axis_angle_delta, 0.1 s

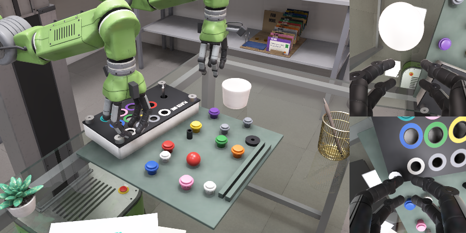R 454 -118 91, 2 -2 -100, 35 94 -1, 11, tips 19 -14 146, 18 13 146, -18 13 146, -18 -13 146. L 495 229 118, 0 0 -100, 16 -99 0, 40, tips 19 28 147, 18 -28 147, -18 -28 147, -18 28 147. Base. Camera 912 -600 551, -47 69 -55, 84 55 -2

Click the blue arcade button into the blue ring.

right position: 4.4 -1.9 0.1; rotation: 0.00 -0.07 -1.00 6.0; gripper: 2.1; thumb: 0.0 -0.7 0.0; index: 0.0 0.7 0.0; middle: 0.0 0.7 0.0; ring: 0.0 -0.7 0.0
left position: 0.0 0.0 0.0; gripper: 4.0; index: 0.0 0.0 0.0; middle: 0.0 0.1 0.0; ring: 0.0 0.0 0.0
base: 0.0 0.0 0.0
